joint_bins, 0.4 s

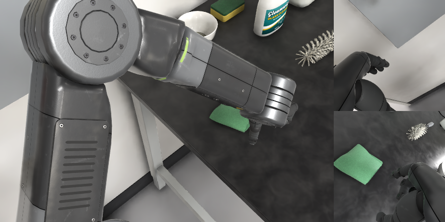R joints 150 33 95 107 -92 -33 -83, 115 -701 987, -3 10 -99, 34 -93 -11, 41, tips 15 17 124, 21 103 125, 6 43 74, -10 40 66, -21 39 60. L joints 118 8 -87 113 80 -96 104, 363 -64 1105, 0 0 -100, -100 0 0, 96, tips 15 12 123, 21 -106 124, 4 -106 125, -13 -107 122, -28 -104 102. Torso joints 289. Camera -96 -331 1605, 49 -33 -80, -64 -77 -7

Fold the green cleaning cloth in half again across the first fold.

128 128 128 128 128 128 128 135 126 118 128 128 124 129 128 128 128 128 128 128 128 128 128 128 128 128 128 128 128 128 255 128 128 128 128 128 128 128 128 128 128 128 128 128 128 128 128
